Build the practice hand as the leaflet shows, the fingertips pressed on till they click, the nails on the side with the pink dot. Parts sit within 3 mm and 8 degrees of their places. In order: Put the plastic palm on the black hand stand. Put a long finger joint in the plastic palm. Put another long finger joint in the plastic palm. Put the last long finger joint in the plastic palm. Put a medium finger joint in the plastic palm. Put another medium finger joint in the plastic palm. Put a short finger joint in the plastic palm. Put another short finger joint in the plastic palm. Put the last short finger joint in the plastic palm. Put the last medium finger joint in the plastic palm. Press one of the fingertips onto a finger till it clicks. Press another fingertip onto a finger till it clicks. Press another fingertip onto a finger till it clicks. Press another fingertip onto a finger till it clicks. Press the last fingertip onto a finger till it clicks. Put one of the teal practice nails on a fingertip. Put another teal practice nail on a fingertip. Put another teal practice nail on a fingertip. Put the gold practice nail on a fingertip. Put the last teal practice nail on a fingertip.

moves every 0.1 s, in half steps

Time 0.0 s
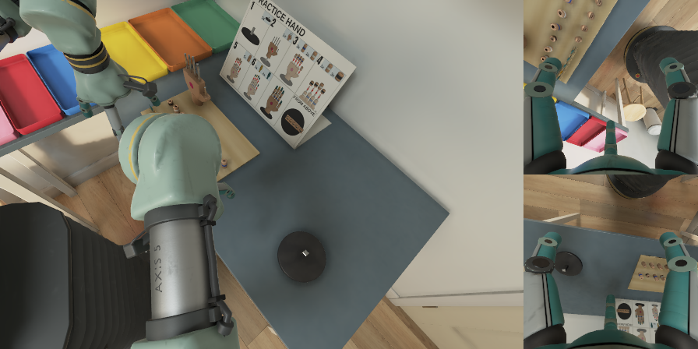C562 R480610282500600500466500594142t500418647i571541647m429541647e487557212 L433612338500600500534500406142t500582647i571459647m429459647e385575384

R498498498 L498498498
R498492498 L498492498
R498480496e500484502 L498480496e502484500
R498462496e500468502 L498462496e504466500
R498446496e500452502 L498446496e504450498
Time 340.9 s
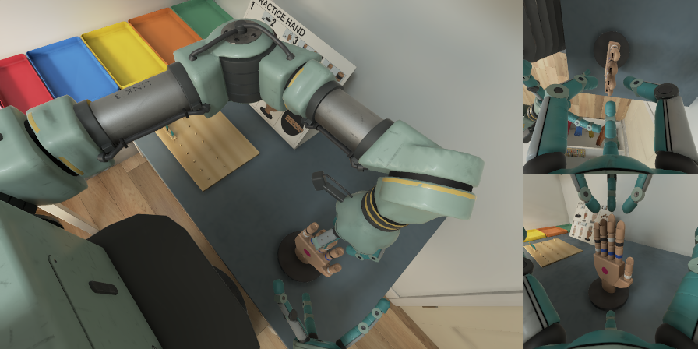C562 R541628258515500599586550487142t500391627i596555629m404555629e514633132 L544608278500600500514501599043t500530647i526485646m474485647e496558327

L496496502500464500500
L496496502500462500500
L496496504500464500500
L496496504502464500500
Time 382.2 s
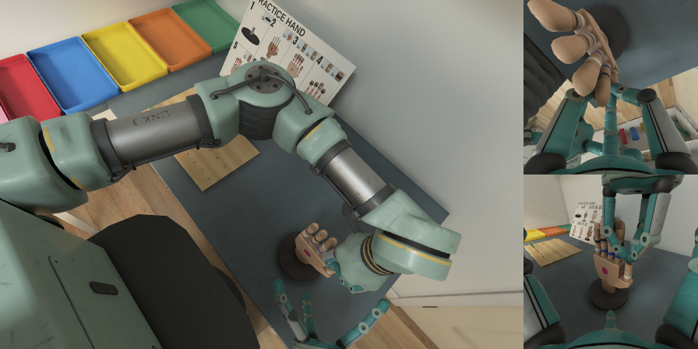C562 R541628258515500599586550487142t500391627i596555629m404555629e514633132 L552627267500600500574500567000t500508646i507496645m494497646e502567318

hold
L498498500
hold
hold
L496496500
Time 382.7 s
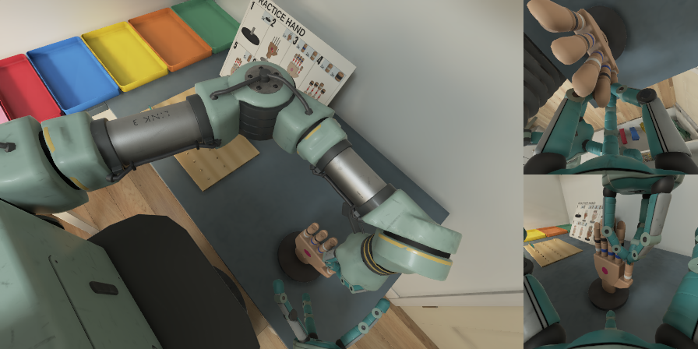C562 R541628258515500599586550487142t500391627i596555629m404555629e515633132 L552627267500600500574500567000t500508646i507496645m494497646e502567317

hold
hold
Lt500491495i498504498m505507496
Lt500497498i499502499m502503498
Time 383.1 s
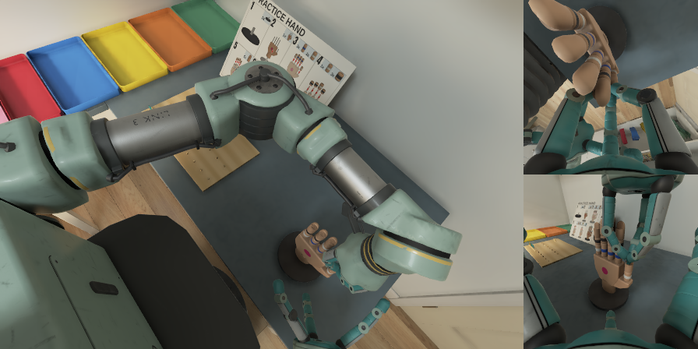C562 R541628258515500599586550487142t500391627i596555629m404555629e514633132 L552627267500600500574500567000t500508646i507496645m494497646e502567317

Lt500501500i501500500m499500500
Lt500502500i502499500m498499500
Lt500503500i503498500m497498500
Lt500503500i504498500m496498500
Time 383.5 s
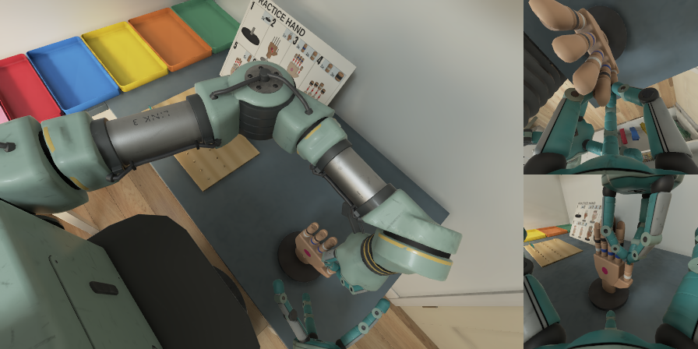C562 R541628258515500599586550487142t500391627i596555629m404555629e514633132 L552627267500600500574500567004t500511647i509495646m492495647e502567317

Lt500506500i506497501m493496500
Li504498501
Li503498501
hold
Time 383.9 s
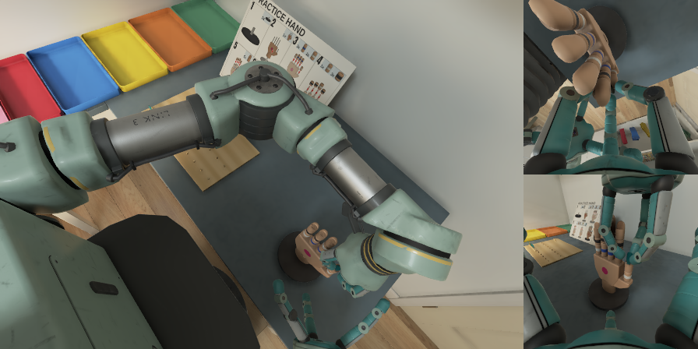C562 R541628258515500599586550487142t500391627i596555629m404555629e514633132 L552627267500600500574500567016t500517647i514492646m486492646e502567318

hold
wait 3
L498492500
L498486500
L498474500
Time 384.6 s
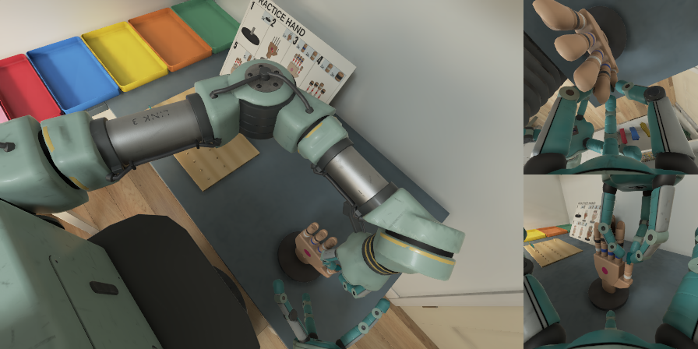C562 R541628258515500599586550487142t500391627i596555629m404555629e514633132 L552626267500600500574500567018t500517647i514492647m485492647e502566317

L498466498
L494452494
L491442489
L491428489
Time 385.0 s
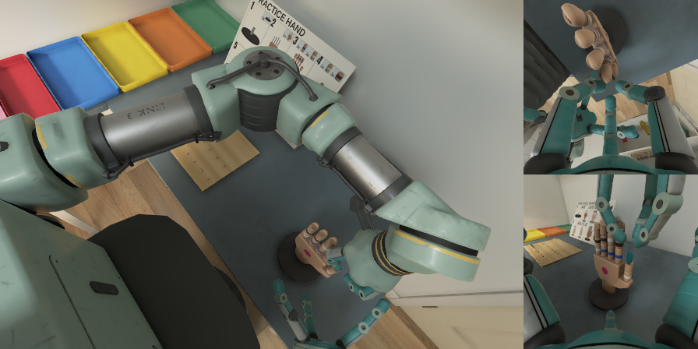C562 R541628258515500599586550487142t500391627i596555629m404555629e514633132 L551617266500600500574500567018t500517647i514492647m485492647e502560317

L492418496
L486410507
L477410523
L455438547
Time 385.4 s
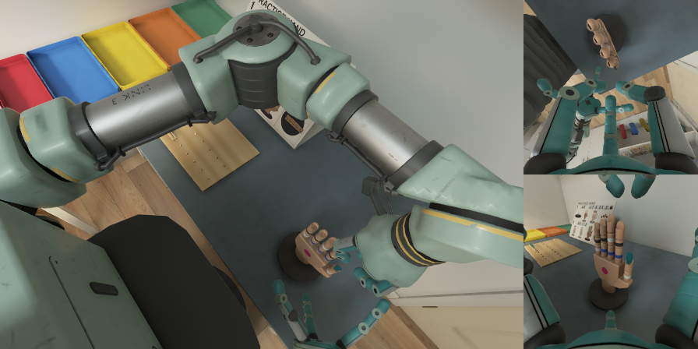C562 R541628258515500599586550487142t500391627i596555629m404555629e514633132 L548601268500600500574500567018t500517647i514492647m485492647e500549317

L436470568
L423494581
L421502585e435512586
L423502581e433514580
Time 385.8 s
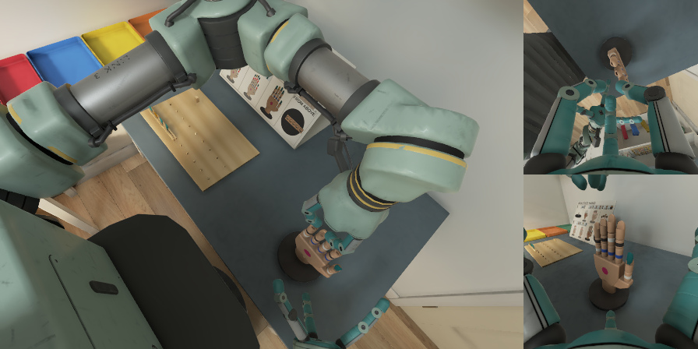C562 R541628258515500599586550487142t500391627i596555629m404555629e515634132 L535600283500600499574500567018t500517647i514492647m485492647e489547333

L423502577
L421500577
L417504579
L417508581500502500500
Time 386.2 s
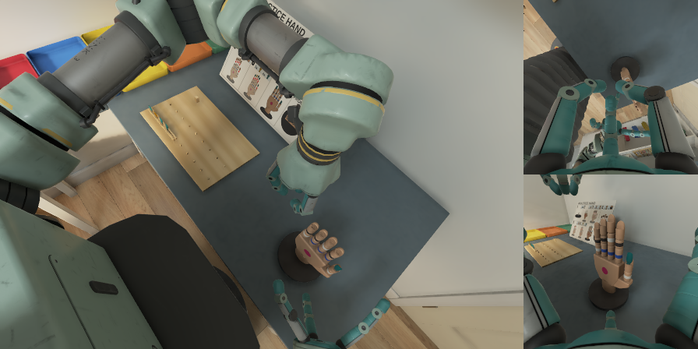C562 R541628258515500599586550487142t500391627i596555629m404555629e515633132 L520600298501600500574500567018t500517647i514492647m485492647e474549347

L417514581
L417522579
L415528575
L415532573
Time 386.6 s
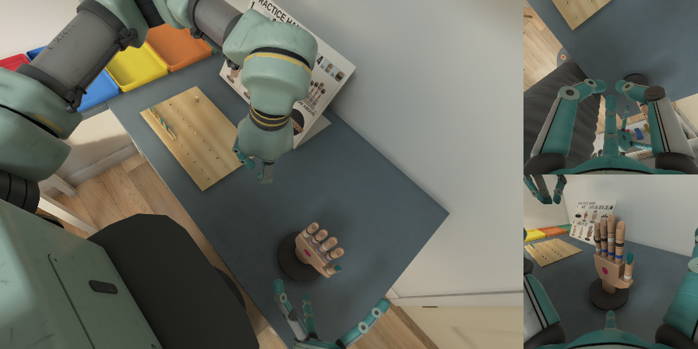C562 R541628258515500599586550487142t500391627i596555629m404555629e515633132 L505605313501600499575500566018t500517647i514492647m485492647e455552358

L415532573
L417532573
L421532573
L423530576
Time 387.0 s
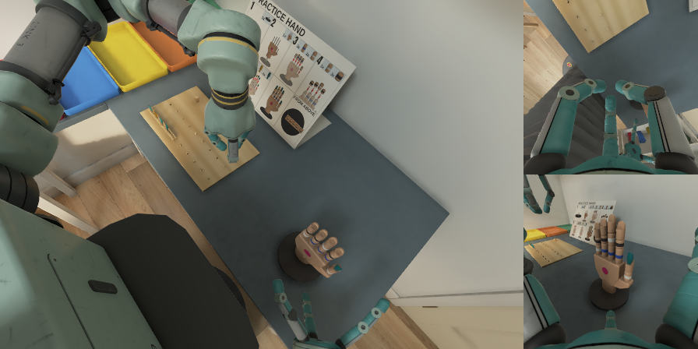C562 R541628258515500599586550487142t500391627i596555629m404555629e515633132 L490612327501600499575500566018t500517647i514492647m485492647e433557364

L423530576
L419528573502502500500
L416530569
L414528571
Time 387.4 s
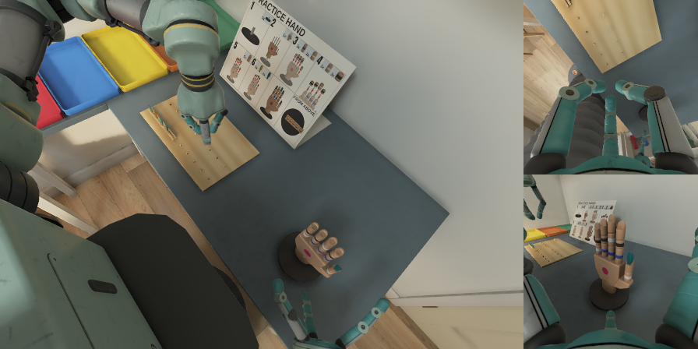C562 R541628258515500599586550487142t500391627i596555629m404555629e515633132 L475618341501600500576500566018t500517647i514492647m485492647e411561365

L415528573
L419530573
L426532572
L424534572
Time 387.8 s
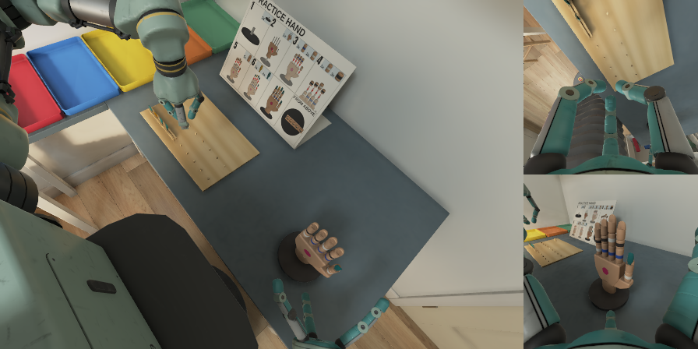C562 R541628258515500599586550487142t500391627i596555629m404555629e515633132 L460624355501600499575500566018t500517647i514492647m485492647e391565360

L422534571
L420536569
L424542564
L437550552
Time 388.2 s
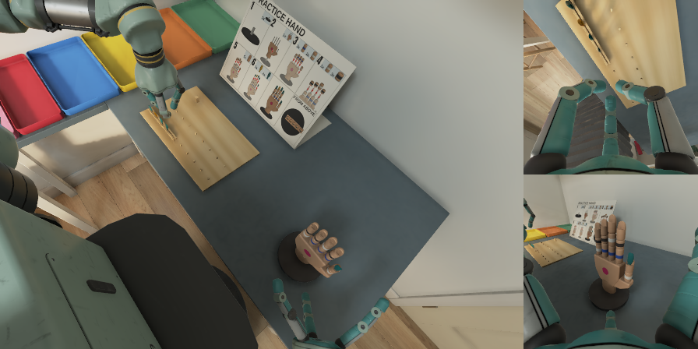C562 R541628258515500599586550487142t500391627i596555629m404555629e515633132 L445632368501600499575500566018t500517647i514492647m485492647e377568354

L449558541
L464562530
L477562523
L487556513
